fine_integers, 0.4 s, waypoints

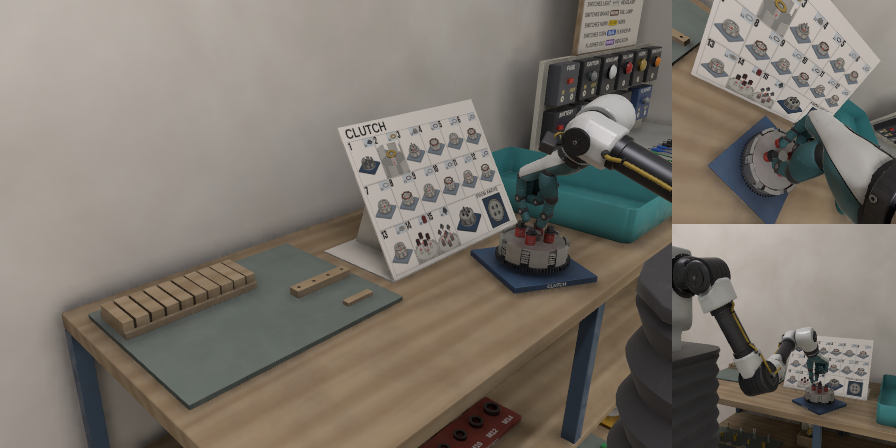R 489 -363 114, -1 0 -100, 97 -22 -1, 10, tips 15 29 125, 15 64 126, 7 43 73, -10 41 64, -21 39 59. Base. Camera -14 593 512, 68 -63 -37, -68 -73 -1
48906,-36349,11355,-24536,-19527,61,956,1470,2918,12457,1547,6412,12572,651,4337,7308,-989,4050,6351,-2131,3872,5851,0,0,0

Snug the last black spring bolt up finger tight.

47091,-35052,17129,-24535,-19527,61,6347,1506,-839,12379,1518,10191,12465,614,4332,7456,-987,4060,6598,-2084,3859,5961,-4,-3,2
